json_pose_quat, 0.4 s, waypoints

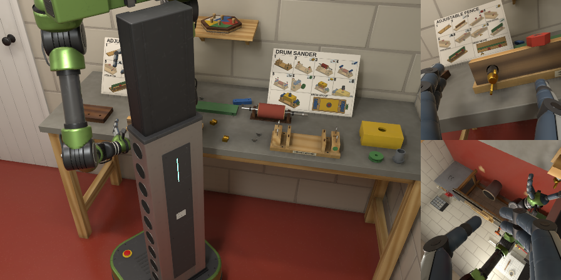R 398 -94 285, -14 84 -52, -59 -50 -63, 26, tips 0 -22 146, 12 21 147, -12 21 147. L 257 -39 45, 64 -76 0, -72 -60 -34, 126, tips 0 76 146, 12 -74 147, -12 -74 146. Base. Camera -1166 622 1102, 63 -50 -59, -62 -78 -1
{"right": {"position": [0.398, -0.094, 0.285], "rotation": [0.440, -0.838, 0.243, 0.212], "gripper": 0.026, "thumb": [0.000, -0.022, 0.146], "index": [0.012, 0.021, 0.147], "middle": [-0.012, 0.021, 0.147]}, "left": {"position": [0.257, -0.039, 0.045], "rotation": [0.182, 0.581, -0.406, 0.682], "gripper": 0.126, "thumb": [0.000, 0.076, 0.146], "index": [0.012, -0.074, 0.147], "middle": [-0.012, -0.074, 0.146]}, "base": [0.000, 0.000, 0.000]}

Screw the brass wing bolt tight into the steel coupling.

{"right": {"position": [0.398, -0.095, 0.285], "thumb": [0.000, -0.023, 0.146]}, "left": {"position": [0.295, -0.007, 0.061], "rotation": [0.191, 0.576, -0.409, 0.681]}}
